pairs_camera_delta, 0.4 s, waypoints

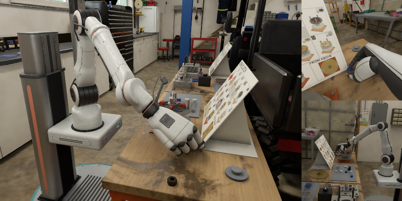R 157 156 775, 53 62 58, 54 29 -79, 6, tips 21 46 176, 22 85 178, 10 62 91, -14 59 81, -31 59 74. Base. Camera 419, 1 -94 -33

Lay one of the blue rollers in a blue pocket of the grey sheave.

position x=-12 y=-45 z=-13 rotation rx=-3.3 ry=-2.2 rz=+1.5 grip=-6 thumb thumb_x=+1 thumb_y=+12 thumb_z=-3 index index_x=+2 index_y=-12 index_z=-3 middle middle_x=-1 middle_y=+2 middle_z=-2 ring ring_x=+0 ring_y=+2 ring_z=-2 little little_x=+0 little_y=+0 little_z=-1 | base forward=+0 left=+0 turn_left=+0.0
